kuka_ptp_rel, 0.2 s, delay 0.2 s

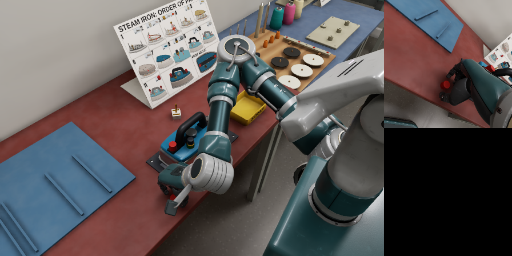R joints 101 24 -104 139 -122 97 -57, 373 5 19, 0 0 -100, 99 -13 0, 26, tips 15 18 124, 16 75 126, 7 43 74, -10 41 66, -21 39 59. Torso joints 554. Base. Camera 113 308 707, 38 -57 -72, -83 -56 0

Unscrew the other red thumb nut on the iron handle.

PTP_REL {A1 1.35, A2 0.23, A3 1.96, A4 -0.02, A5 2.79, A6 0.69, A7 -0.26}
GRIP(25.7)
